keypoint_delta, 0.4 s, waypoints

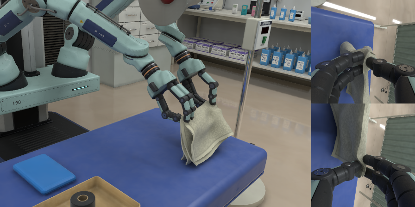R 125 412 962, 63 65 -42, 54 -76 -37, 0, tips 0 -14 175, 15 8 176, -15 9 178. L 224 411 1110, 54 77 -35, 63 -64 -43, 2, tips 0 17 175, 15 -7 176, -15 -8 176. Camera 569, 2 36 93, 100 -7 0

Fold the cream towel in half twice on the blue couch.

R461513520503495496502495497t500522489i500484492m500478489 L460514521502497499508492495t500477489i500517492m500515493
